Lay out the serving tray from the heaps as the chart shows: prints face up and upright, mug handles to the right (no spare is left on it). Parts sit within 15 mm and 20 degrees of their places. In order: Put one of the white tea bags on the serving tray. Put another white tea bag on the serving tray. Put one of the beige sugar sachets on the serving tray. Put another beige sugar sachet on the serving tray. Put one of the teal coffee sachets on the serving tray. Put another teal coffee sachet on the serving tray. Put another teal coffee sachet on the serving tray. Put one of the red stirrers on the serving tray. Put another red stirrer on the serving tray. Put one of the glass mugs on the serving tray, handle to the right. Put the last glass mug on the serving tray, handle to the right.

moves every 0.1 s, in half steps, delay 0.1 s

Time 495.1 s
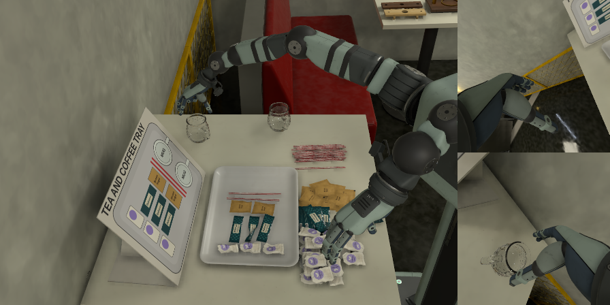C542 R456739567501600500400501504081t513490603i520589604m505589605r492534555e541665538 L544678380500600500591500542080t513510603i518411604m503411605r489410602e631613370

hold
hold
hold
hold
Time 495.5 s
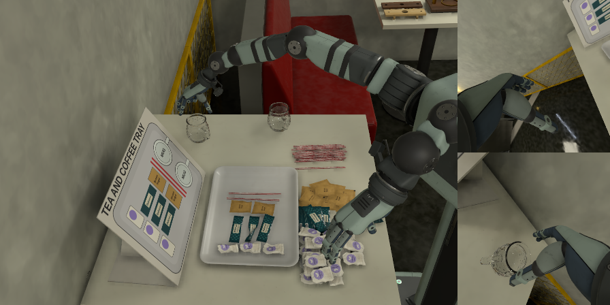C542 R456739567500600500400500504081t513490603i520589604m505589605r492534555e541665538 L544678380500600500591500542080t513510603i518411604m503411605r489410602e631613370

R506496497
hold
R503496497
hold
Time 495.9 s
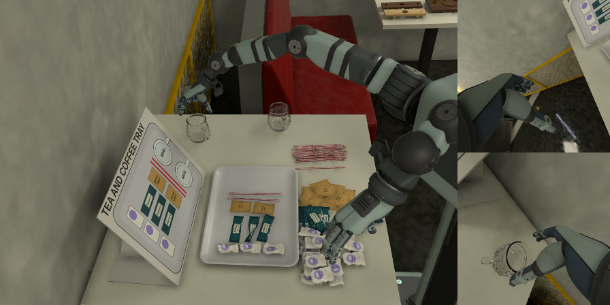C542 R456739567500600500400500504081t513490603i520589604m505589605r492534555e541665538 L544678380500600500591500542080t513510603i518411604m503411605r489410602e631613370

hold
hold
hold
hold
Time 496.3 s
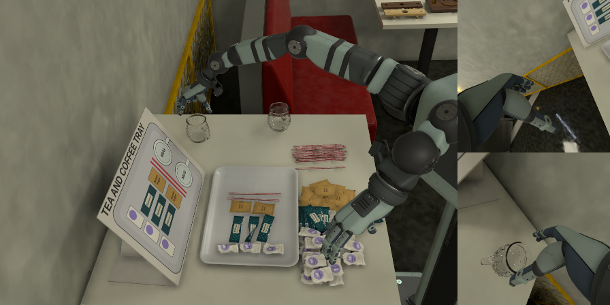C542 R456739566500600500400500504081t513490603i520589604m505589605r492534555e541665538 L544678380500600500591500542080t513510603i518411604m503411605r489410602e631613370

hold
R503512500
R501528504
R501538504
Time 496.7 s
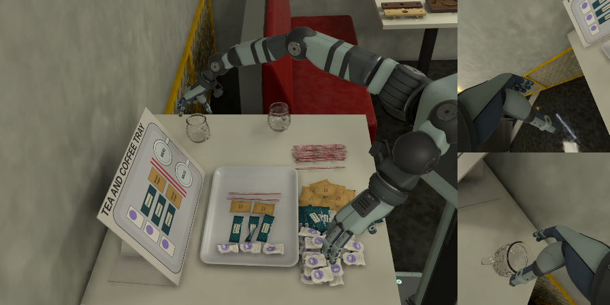C542 R456741567501600500400501504081t513490603i520589604m505589605r492534555e540666538 L544677380500600500591500542080t513510603i518411604m503411605r489410602e631613370

R503538500
R504534499
R504528499
R504514499
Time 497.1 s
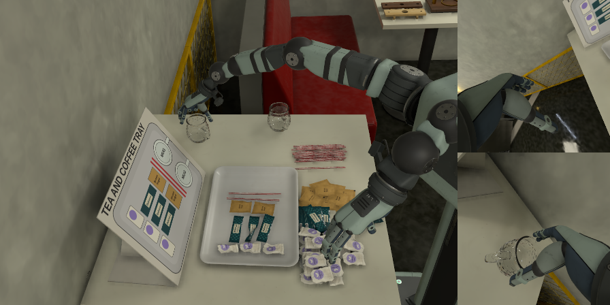C542 R455750567501600500400501504081t513490603i520589604m505589605r492534555e539674538 L544678380500600500591500542080t513510603i518411604m503411605r489410602e631613370

hold
hold
Rt500506502i500498501m500499500
Rt500509501i500495501m500495500
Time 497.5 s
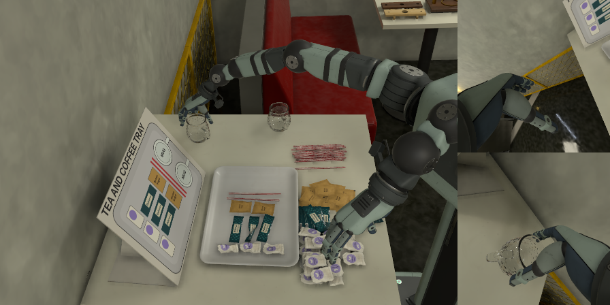C542 R455751567500600500400500504081t513490603i520589604m505589605r492534555e539676538 L544678380500600500591500542080t513510603i518411604m503411605r489410602e631613370

hold
Ri500495500m500495500
Rt500504500i500495500m500495500
Rt500505500i500495500m500495500
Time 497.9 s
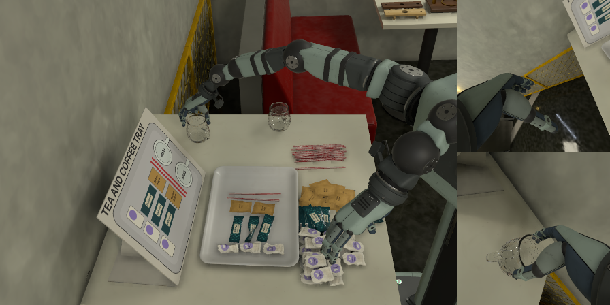C542 R455751567500600500400500504073t513498604i520584605m505584605r492534555e539676538 L544678380500600500591500542080t513510603i518411604m503411605r489410602e631613370

Rt500506500i500495500m500495500
Rt500505500i500495500m500495500
Rt499500500i500495500m500495500
Rt500499500i500499500m500495500
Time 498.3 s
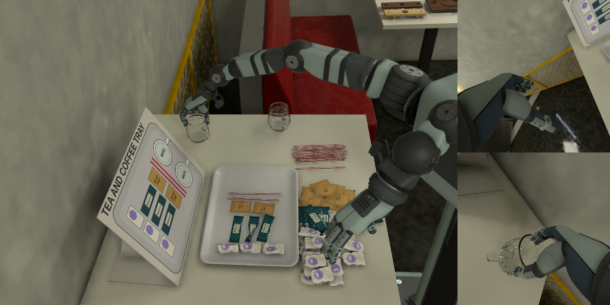C542 R455751567500600500400500504062t513503604i520577605m505578605r492534555e539676538 L544678380500600500591500542080t513510603i518411604m503411605r489410602e631613370

Rt500507500i500498500m500498500
Rt501518500i499494501m500496500r500500498
Rt502526498i499489500m500492499
Rt501526497i499488500m500489499r500500497
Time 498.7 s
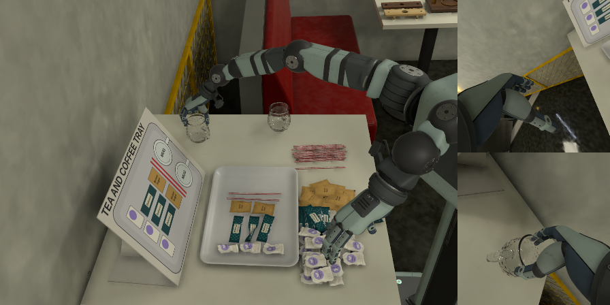C542 R455751567500600500400500504060t513504605i520577605m505577605r492534554e539676538 L544678380500600500591500542080t513510603i518411604m503411605r489410602e631613370

R504496499i499487500
R504486499t501524497i499487500m500488499r500500498
R504472499r500500498
R504458496r500500498
